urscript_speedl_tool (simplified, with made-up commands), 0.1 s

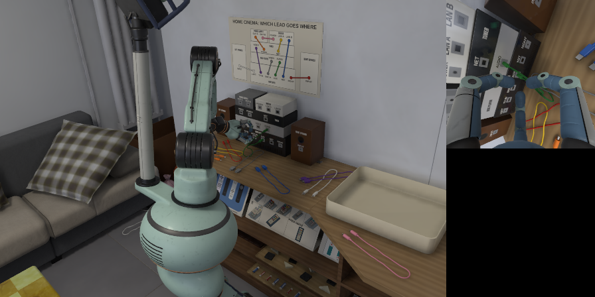R 74 779 1660, 75 50 43, -46 87 -21, 22, tips 0 -20 133, 16 9 132, -16 9 132. Base. Camera 923, -3 45 89, 100 7 0

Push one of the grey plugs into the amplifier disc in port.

speedl(in_tool([0.037, 0.072, -0.067, -0.19, 0.46, 0.85]), a=5)
rq_move(214)
set_thumb([0.000, 0.000, 0.000])
set_index([0.000, 0.000, 0.000])
set_middle([0.000, 0.000, 0.000])
set_base([0.000, 0.000, 0.00])
